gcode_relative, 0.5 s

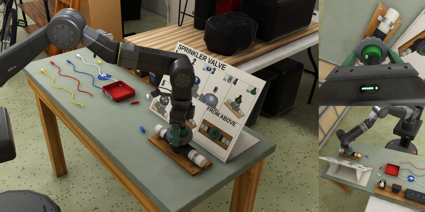R 689 -379 81, 0 0 -100, 66 75 0, 89. Camera 245 -1141 770, 36 75 -55, 90 -44 0

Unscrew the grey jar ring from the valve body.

G91 G1 X0.3 Y-0.4 Z-0.1 A0.0 B0.0 C-1.0 S105.7
